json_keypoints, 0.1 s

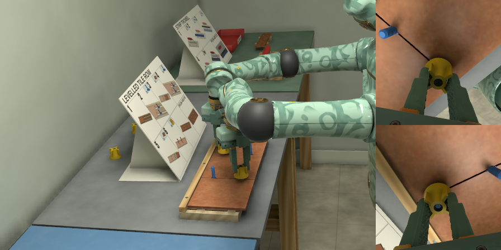R 576 -71 70, 1 -1 -100, -97 24 -1, 24. L 497 81 70, 0 0 -100, -86 -51 0, 24. Base. Camera 193 1489 799, 28 -88 -38, -96 -26 -10
{"right": {"points": [575.5, -70.7, 190.4, 597.4, -76.7, 70.6, 555.1, -66.1, 70.3]}, "left": {"points": [496.8, 81.0, 190.5, 478.3, 70.3, 70.4, 515.8, 92.7, 70.6]}, "base": [0.0, 0.0, 0.000]}

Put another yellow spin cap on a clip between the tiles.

{"right": {"points": [576.4, -70.7, 187.9, 591.8, -79.1, 67.8, 561.0, -62.2, 67.9]}, "left": {"points": [497.3, 81.1, 187.9, 480.6, 76.5, 67.9, 514.6, 86.5, 68.0]}}
